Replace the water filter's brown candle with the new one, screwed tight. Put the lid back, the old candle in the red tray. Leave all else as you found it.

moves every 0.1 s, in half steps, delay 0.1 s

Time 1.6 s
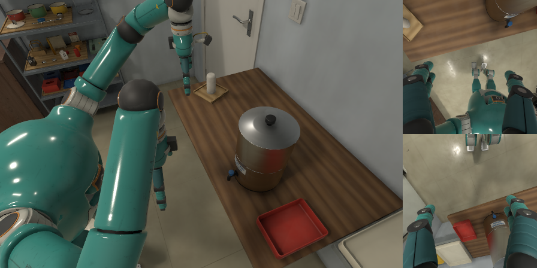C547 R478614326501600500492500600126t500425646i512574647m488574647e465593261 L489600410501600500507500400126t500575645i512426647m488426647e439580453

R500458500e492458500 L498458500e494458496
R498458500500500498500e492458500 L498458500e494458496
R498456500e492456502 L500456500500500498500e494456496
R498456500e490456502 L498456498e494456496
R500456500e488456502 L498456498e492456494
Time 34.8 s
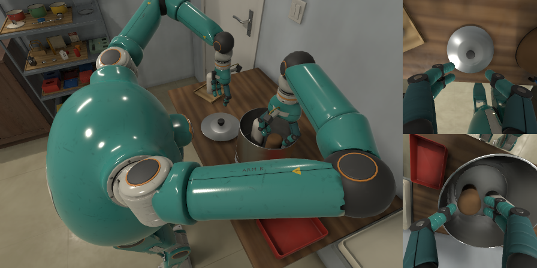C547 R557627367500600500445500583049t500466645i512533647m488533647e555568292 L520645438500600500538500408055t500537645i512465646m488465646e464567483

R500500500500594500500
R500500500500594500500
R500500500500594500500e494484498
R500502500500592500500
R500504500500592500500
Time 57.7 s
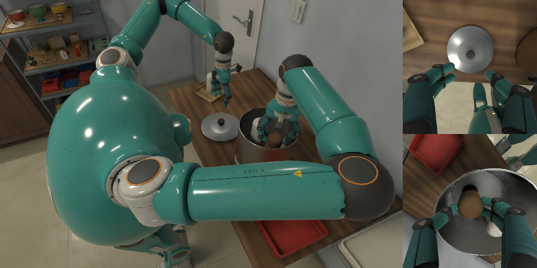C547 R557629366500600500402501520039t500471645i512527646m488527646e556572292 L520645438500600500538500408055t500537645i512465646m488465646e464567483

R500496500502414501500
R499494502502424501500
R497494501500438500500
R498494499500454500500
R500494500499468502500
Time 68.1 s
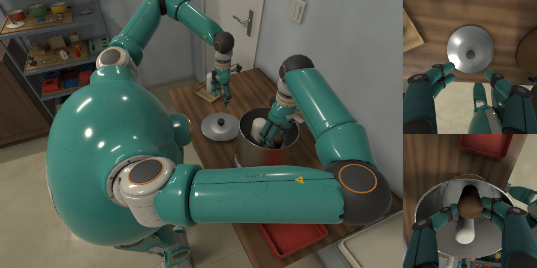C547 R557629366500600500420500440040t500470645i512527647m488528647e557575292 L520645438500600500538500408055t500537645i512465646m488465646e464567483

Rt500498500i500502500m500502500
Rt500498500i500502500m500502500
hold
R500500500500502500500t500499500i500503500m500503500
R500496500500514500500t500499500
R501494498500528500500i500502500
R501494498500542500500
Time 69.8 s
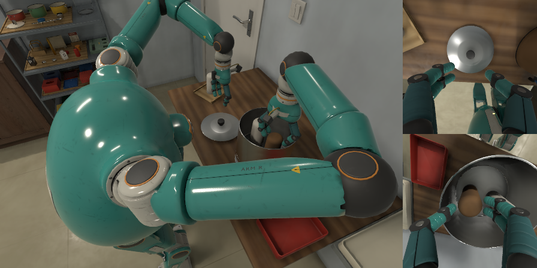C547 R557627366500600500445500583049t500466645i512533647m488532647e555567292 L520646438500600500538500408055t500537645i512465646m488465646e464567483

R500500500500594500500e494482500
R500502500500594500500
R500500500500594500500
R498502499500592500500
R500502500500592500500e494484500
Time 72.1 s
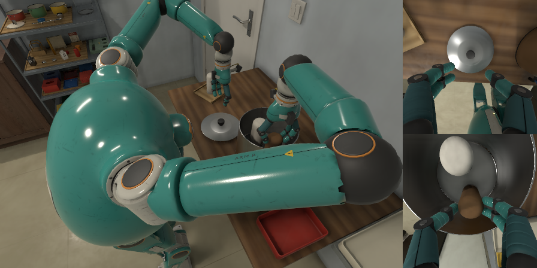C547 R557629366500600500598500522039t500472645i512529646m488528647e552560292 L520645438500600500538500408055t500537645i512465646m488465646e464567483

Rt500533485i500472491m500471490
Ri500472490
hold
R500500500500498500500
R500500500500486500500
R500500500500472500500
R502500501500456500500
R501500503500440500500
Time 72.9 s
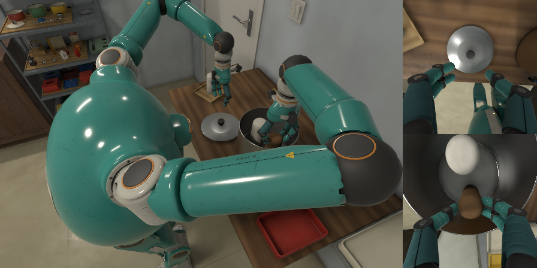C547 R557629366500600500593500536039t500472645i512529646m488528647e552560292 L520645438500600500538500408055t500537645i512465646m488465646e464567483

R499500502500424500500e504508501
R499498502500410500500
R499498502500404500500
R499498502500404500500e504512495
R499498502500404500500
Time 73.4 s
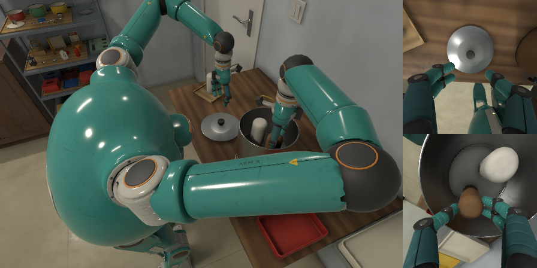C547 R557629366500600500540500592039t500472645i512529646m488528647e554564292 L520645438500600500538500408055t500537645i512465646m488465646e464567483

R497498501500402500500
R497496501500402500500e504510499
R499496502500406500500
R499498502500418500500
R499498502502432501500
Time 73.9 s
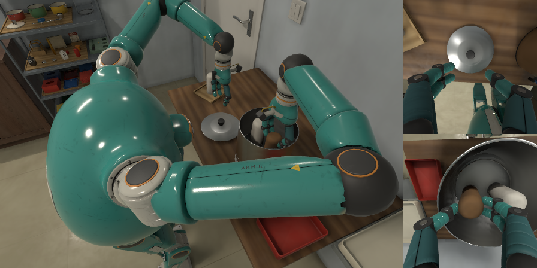C547 R557629366500600500447500585039t500472645i512529646m488528647e555568292 L520645438500600500538500408055t500537645i512465646m488465646e464567483

R500498500502448501500e499502497
R500498500500464500500
R497498501500482500500
hold
R500498500
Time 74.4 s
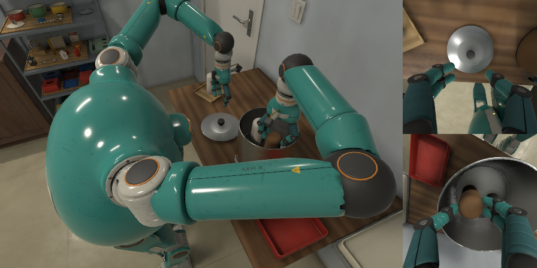C547 R557629366500600500425500566039t500472645i512529646m488528647e555569292 L520646438500600500538500408055t500537645i512465646m488465646e464567482

hold
R500498500501498503500
R499498502499492502500
R499496502500482500500
R500496500500472500500
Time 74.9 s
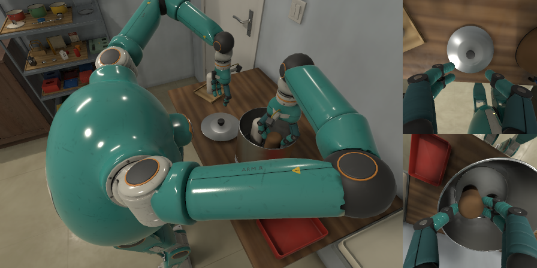C547 R557628367500600500421500561039t500472645i512529646m488528647e555569292 L520645438500600500538500408055t500537645i512465646m488465646e464567482

R501496498500466500500
R500496500502470501500
R497496501502478501500
hold
R500498500
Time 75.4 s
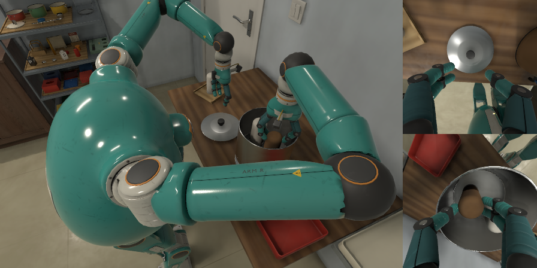C547 R557628367500600500409500541039t500472645i512529646m488528647e556570292 L520645438500600500538500408055t500537645i512465646m488465646e464567483

hold
hold
R500498500500498500500 L501498509500496500500t500504500i500495500m500495500
R500496500 L501498520500490500500
R500492500 L499498532500484500500
R500490500 L496496541500480500500
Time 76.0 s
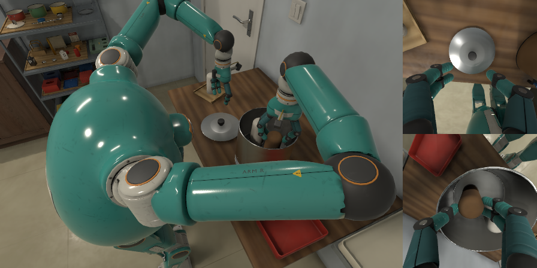C547 R557627367500600500409500541039t500472645i512529646m488528647e556570291 L520645442500600500545500411063t500540645i512461646m488461646e461567483

R501488498 L492494550500476500500
R501486498 L492496557500472500500
R500482500 L491494561500468500500
R500478500 L490492562500468500500
R499474502 L490490562500470500500
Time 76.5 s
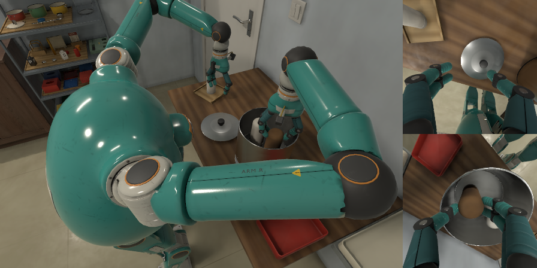C547 R557623366500600501409500541039t500472645i512529646m488528647e555568291 L518643457500600500567499426064t500541645i512460646m488460646e451568487

R499470502 L487492559502470501500
R499464502e494478506 L487492559502468501500
R499460502 L488492562500468500500e471494502
R499458502 L491494565500470500500
R498456499 L494494564500470500500
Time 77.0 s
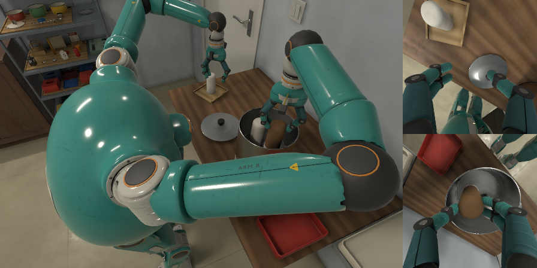C547 R557613367500600501409500541039t500472645i512529646m488528647e553563292 L515641474500600500586499449064t500541645i512460646m488460646e443568488

R500456500 L491496560500468500500
R500452500 L492494559502468501500
R498452499 L493498561502470501500
R499454497 L492506563500470500500
R499458497 L493512561500468500500
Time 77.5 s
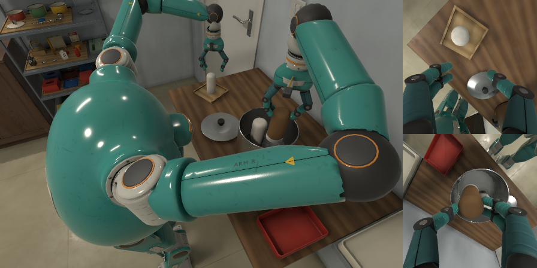C547 R557600366500600501409500541039t500472645i512529646m488528647e552559293 L513641491500600500597500477064t500541645i512460646m488460646e439569489

R501464498 L492516559502470501500
R503470499 L492518550502474501500
R502474501 L495514543501478498500
R502480501 L497510533501484498500
R502486501 L496508522500488500500
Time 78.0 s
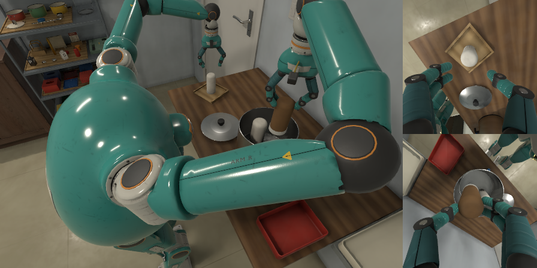C547 R557593366500600500409500541039t500472645i512529646m488528647e550556295 L511645505500600500600500500064t500541645i512460646m488460646e439572490

R502492501e497492503 L498504510
R499496502e497492503
Re497494501 L500500500
hold
hold
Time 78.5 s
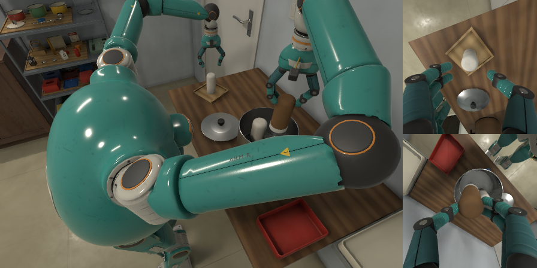C547 R557592367500600500409500541039t500472645i512529646m488528647e550555295 L511645506500600500600500502064t500541645i512460646m488460646e439572490

R501498492 L500502500t500496500i500504500m500504500
R504498484 L498506499500498500500t500495500i500505500m500505500e503494499
R506500477 L499512497500496500500
R509500469 L499514496500494500500i500502500m500502500
R509498463 L499518497502494501500t500491499i500507499m500507499
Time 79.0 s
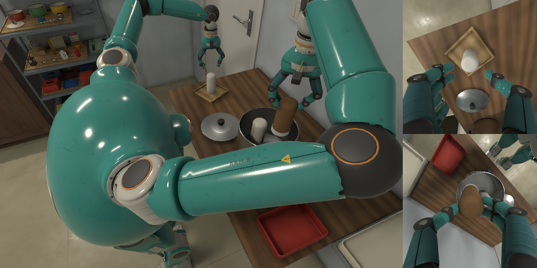C547 R558592362500600501409500541039t500472645i512529646m488528647e550555290 L511648505500600500600500505055t500536645i512464646m488464646e440572490

R509496457 L501518498500494500500t500497500i500503500m500503500
R510496448 L499520496500492500500t500490499i500508499m500508499
R513494441 L498520495500492500500t500504501i500498501m500498501
R515496435 L498520495500494500500
R518498434e481504446 L499522497500492500500t500506501
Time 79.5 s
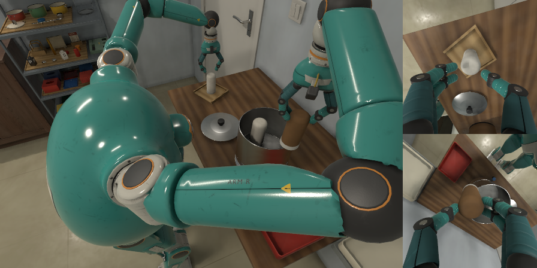C547 R561591349500600501409500541039t500472645i512529646m488528647e548557281 L511652505500600500599500511045t500531645i512469646m488469646e440573490

R519498437 L499522497500492500500
R517498440 L500520500501492498500
R517502440497502501500 L500522500500494500500
R517504440 L503520499500494500500
R519512443 L501518498500494500500
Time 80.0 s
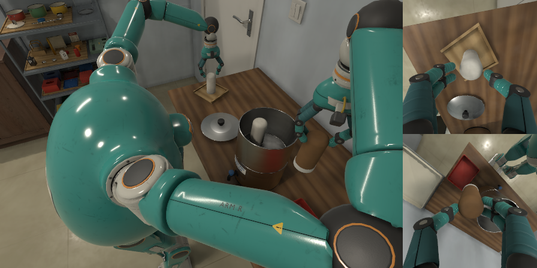C547 R566591331500600500409500541039t500472645i512529646m488528647e543560267 L511658504500600500598500518052t500535645i512466647m488466647e441574490

R517522447 L498516499500494500500
R514536456 L500514500500496500500
R510550467 L500510500
R507558479 L499504502500498500500
R503558491e490510480
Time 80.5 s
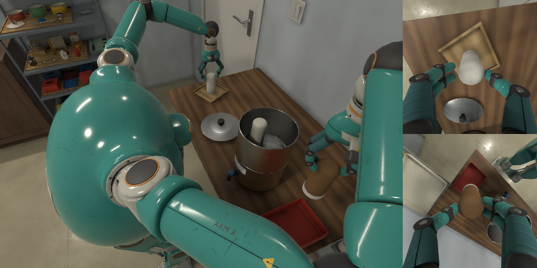C547 R570603319500600500409500541039t500472645i512529646m488528647e538566255 L511662504500600500598500522052t500535645i512466647m488466647e443576490

R501560498
R497560501
R499564502
R503566499
R501566498
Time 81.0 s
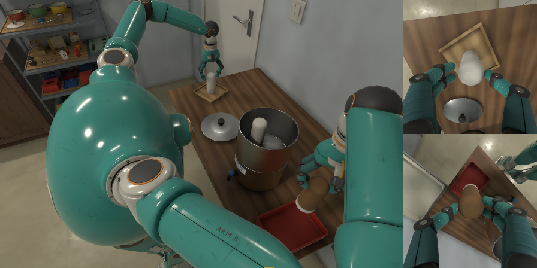C547 R570619319500600500409500541039t500472645i512529646m488528647e537569253 L511662504500600500597500522052t500535646i512466647m488466647e442576490

R499562497
R498562499
R499562502
R501562503e506510502
R504562501
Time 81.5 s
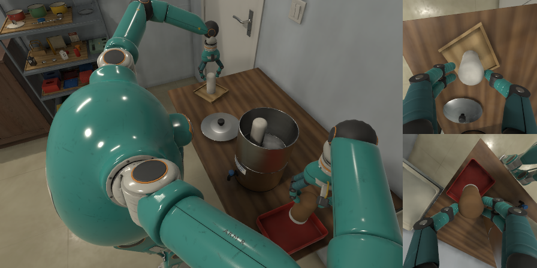C547 R570639319499600500409500541039t500472645i512529646m488528647e538574252 L511662504500600500597500522052t500535646i512466647m488466647e442576491

R504560501
R501560503
R497554501
R497546501
R497540501
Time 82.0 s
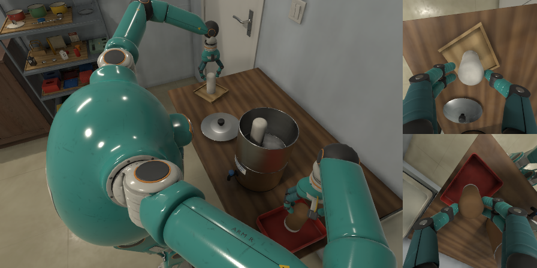C547 R571655319500600500409500541039t500472645i512529646m488528647e541579253 L511662504500600500597500522052t500535646i512466647m488466647e442576491

R497534501
R498526499
R501516498
R501508498
hold
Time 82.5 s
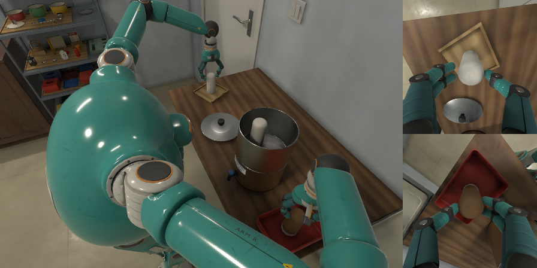C547 R570661319500600500409500541039t500472645i512529646m488528647e542582253 L511662504500600500597500522052t500535646i512466647m488466647e442576491

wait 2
R500500500
R500502500
R499502502
R499502502
hold
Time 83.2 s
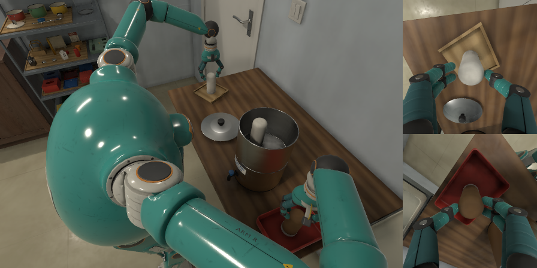C547 R570662319500600500409500541039t500472645i512529646m488528647e542582253 L511662504500600500597500522052t500535646i512466647m488466647e442576491

hold
hold
R498500499
R498502499
R500502500
R500502500 L502500501
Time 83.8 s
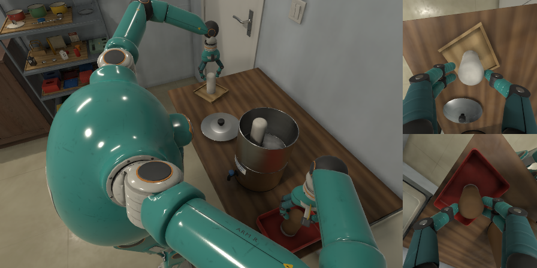C547 R570663319500600500409500541039t500472645i512529646m488528647e542582253 L511662504500600500597500522052t500535646i512466647m488466647e442576491

hold
R500502500
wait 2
R501504498t500517494i500485496m500485496
Rt500499500i500499500m500499500
Rt500499500i500501500m500501500
Rt500498500i500503500m500503500
Rt500497500i500504500m500504500
R500502500t500492500i500508500m500507500
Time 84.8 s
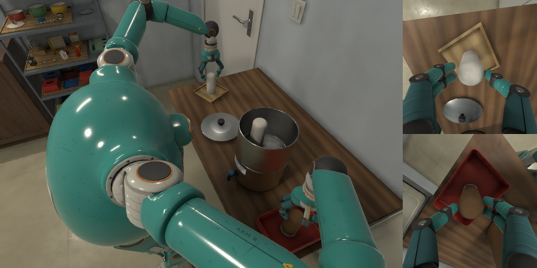C547 R570663319500600500409500541045t500470645i512532647m488531647e542583253 L511662504500600500597500522052t500535646i512466647m488466647e443576491

Rt500488500i500511500m500512500
Rt500491500i500507500m500509500
Rm500505500
Rt500498500
hold
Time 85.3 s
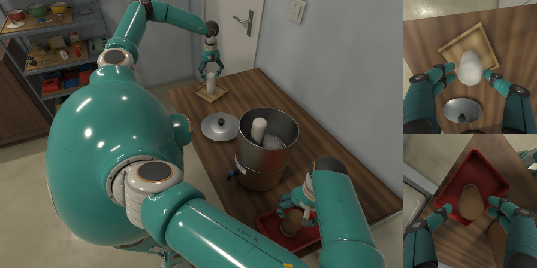C547 R570663319500600500409500541066t500458645i512541647m488541647e542583253 L511662504500600500597500522052t500535646i512466647m488466647e443576490

hold
R500494500
R502488501 L501500498
R502480501 L503500499
R500474500
R499468497 L504498501
R498464495
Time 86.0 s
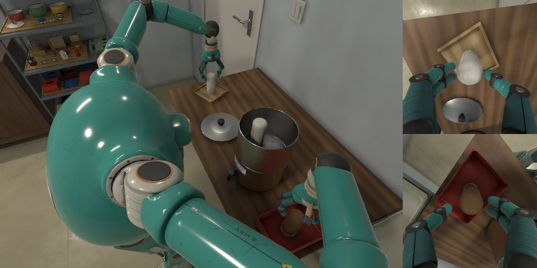C547 R570658319500600500409500541066t500458645i512541647m488541647e541581253 L511662504500600500597500522052t500535646i512466647m488466647e443576490

R495462490
R493462483
R492464476
R492466476
R493472478
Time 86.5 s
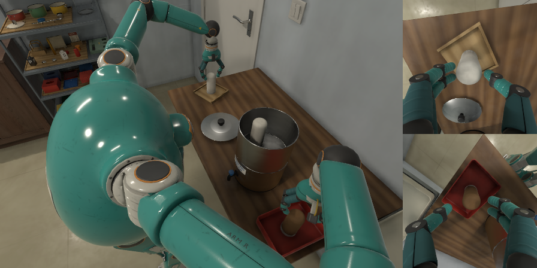C547 R569648315500600500409500541066t500458645i512541647m488541647e536576248 L512662504500600500597500522052t500535646i512466647m488466647e443576490

R496480482
R495486485
R495490490
R498494495
hold
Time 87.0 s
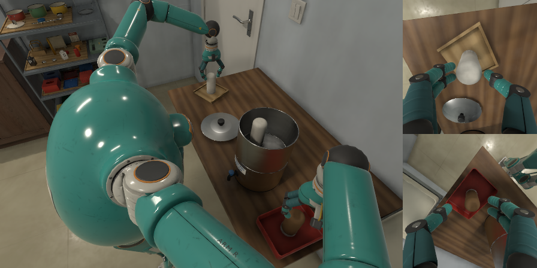C547 R567643310500600500409500541066t500458645i512541647m488541647e532575245 L512662504500600500597500522052t500535646i512466647m488466647e443576490

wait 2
Lt500495500i500505500m500505500
hold
Lt500495500i500505500m500505500
Lt500495500i500502500m500505500
Lt500499500m500501500
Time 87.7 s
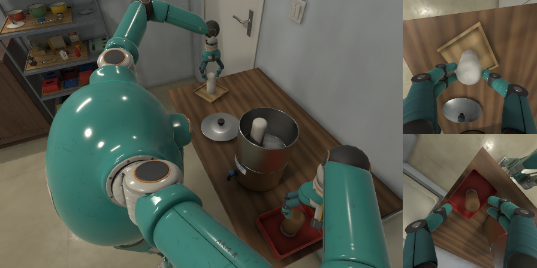C547 R567643310500600500409500541066t500458645i512541647m488541647e532575245 L512662504500600500597500522044t500531646i512469647m488470647e443576490

Lt500487497i500511498m500510498
Lt500475491i500521494m500520494
Lt500466485i500528490m500527490
hold
Lt500466485i500528490m500527490
Lt500467485
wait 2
L500492500
L501484498
L503474497
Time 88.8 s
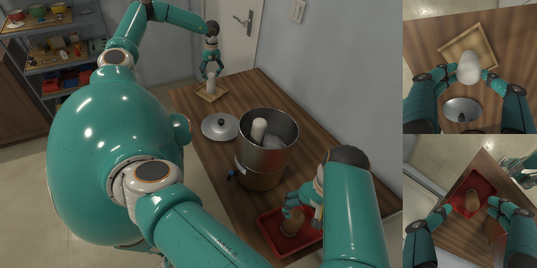C547 R567643310500600500409500541066t500458645i512541647m488541647e532575245 L512660504500600500597500522039t500528645i512471646m488472646e443575490

L503468497
L500456500
L497448501
L498442499
L500438494
